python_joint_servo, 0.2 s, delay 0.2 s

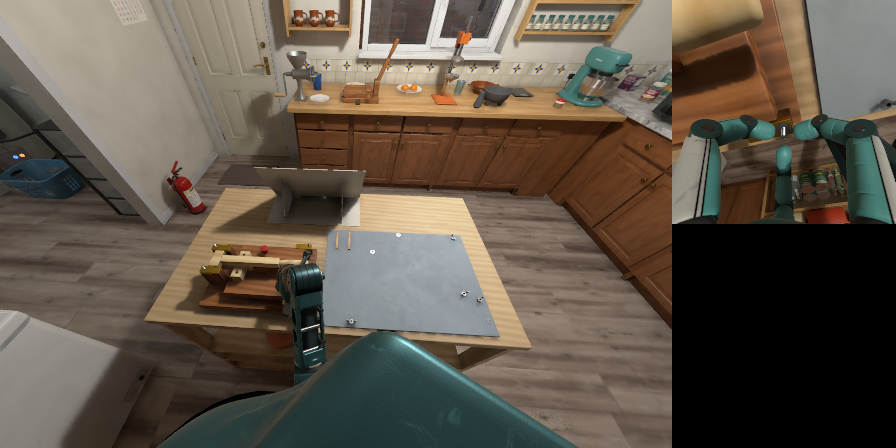R joints 51 6 127 23 -98 155, 329 -239 78, 0 0 -100, -97 26 0, 24, tips 0 -20 137, 18 10 137, -17 10 137. Torso joints 715. Base. Head -56 48. Camera 74 -65 749, 37 -55 -74, -83 -56 0
arm.servo_j([0.887, 0.106, 2.224, 0.393, -1.718, 2.699])
arm.gripper.move(0.024)
arm.move_thumb(0.000, -0.020, 0.137)
arm.move_index(0.018, 0.010, 0.137)
arm.move_middle(-0.017, 0.010, 0.137)
torso.move(0.715)
base.move(0.000, 0.000, 0.000)
head.move(-0.979, 0.839)

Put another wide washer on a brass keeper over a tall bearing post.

arm.servo_j([0.887, 0.209, 2.316, 0.412, -1.900, 2.778])
arm.move_middle(-0.018, 0.011, 0.137)
